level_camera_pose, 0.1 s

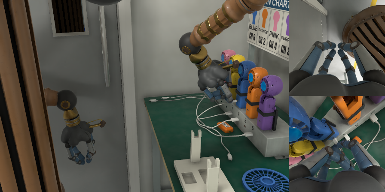R 318 471 1095, 57 81 9, -80 58 -16, 0, tips 0 34 115, 9 5 175, -1 -8 140, -9 3 177. L -276 716 1074, 13 99 9, 82 -6 -57, 16, tips 0 18 179, 18 0 178, 0 -18 179, -17 0 178. Base. Camera 1386, -1 38 93, 100 4 0
R579618524557581509420558484000t500500500i500500500m500500500r500500500 L431679519513599509582494443016t500500500i500500500m500500500r500500500 B500500500

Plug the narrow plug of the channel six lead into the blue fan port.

R580618524558581509420558484000t500500507i492498495m499493490r510498494
